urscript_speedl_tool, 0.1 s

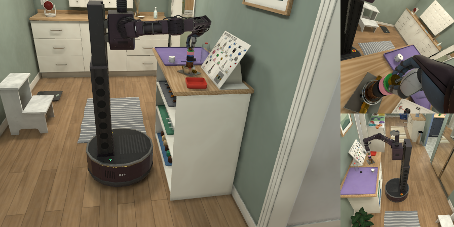R 155 428 1758, 0 100 0, -55 -1 83, 22, tips 13 23 104, 20 56 105, 5 59 105, -8 36 47, -18 35 43. Base. Camera 1463, 2 46 89, 100 -5 0

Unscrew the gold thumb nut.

speedl(in_tool([0.000, 0.000, 0.000, 0.00, 0.00, 0.00]), a=5)
rq_move(231)
set_thumb([-0.016, -0.097, 0.046])
set_index([0.006, 0.052, 0.010])
set_middle([0.010, 0.046, 0.021])
set_ring([0.000, 0.000, 0.000])
set_little([0.000, 0.000, 0.000])
set_base([0.000, 0.000, 0.00])
